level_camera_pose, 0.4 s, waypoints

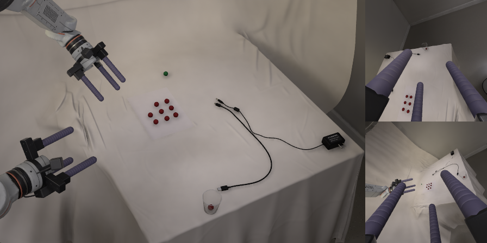R -214 919 822, 61 22 76, 79 -6 -61, 87. L -169 1042 1195, 67 54 -51, -69 21 -69, 85. Camera 1390, 3 70 71, 100 -4 0
R447730456561522576579494439087 L458761549567554449431521431085

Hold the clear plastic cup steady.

R471737468570519569566520428087 L485749533542580458413523457085
